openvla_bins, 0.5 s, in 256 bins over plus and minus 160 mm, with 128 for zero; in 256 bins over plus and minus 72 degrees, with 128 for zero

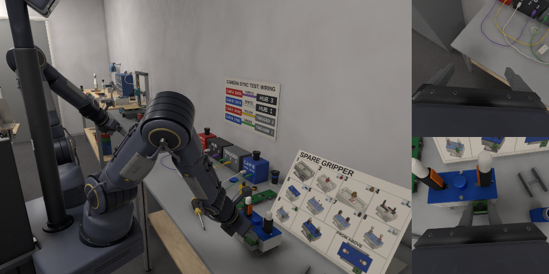R 142 311 853, 56 63 53, 50 26 -83, 29. L -441 -11 1350, 35 54 77, 85 16 -50, 110. Base. Camera 1497, 0 -95 -30

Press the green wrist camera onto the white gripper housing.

128 136 131 128 128 128 0 128 128 128 128 128 128 255 128 128 128
